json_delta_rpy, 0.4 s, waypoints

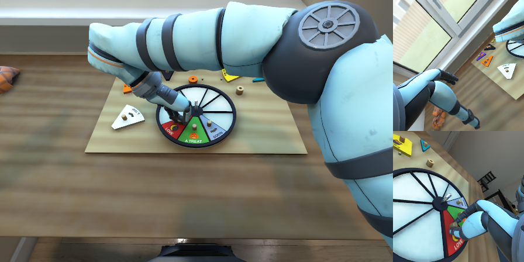R 515 47 822, 0 0 -100, -32 -95 0, 1, tips 13 29 105, 14 50 106, 6 36 57. L 454 365 1041, 0 0 -100, -100 0 0, 81, tips 13 10 103, 18 -89 104, 3 -90 105. Base. Head 0 35. Camera 268 3 1155, 54 0 -84, 0 -100 0

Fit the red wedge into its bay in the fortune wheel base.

{"right": {"position": {"x": 0.0, "y": 0.1, "z": 0.1}, "grip": 0.07, "thumb": {"thumb_x": -0.2, "thumb_y": -2.8, "thumb_z": 0.2}, "index": {"index_x": 0.0, "index_y": 3.4, "index_z": 0.2}, "middle": {"middle_x": 0.0, "middle_y": 1.1, "middle_z": -0.6}}, "left": {"position": {"x": 0.1, "y": -0.1, "z": 0.0}}}
